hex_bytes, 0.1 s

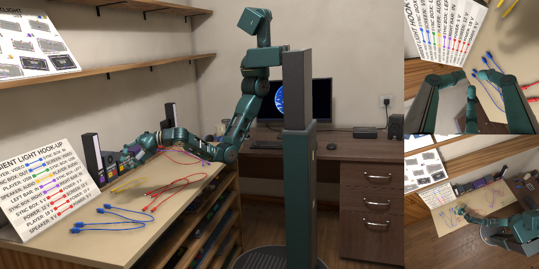R -346 424 1298, -79 59 -19, 61 70 -36, 30, tips 0 -23 153, 20 12 153, -20 12 152. Base. Camera 1426, -2 25 97, 100 9 0

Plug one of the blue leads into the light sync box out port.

7DF80180E7FD83D7B4CCC800800800800800800800800800800800800
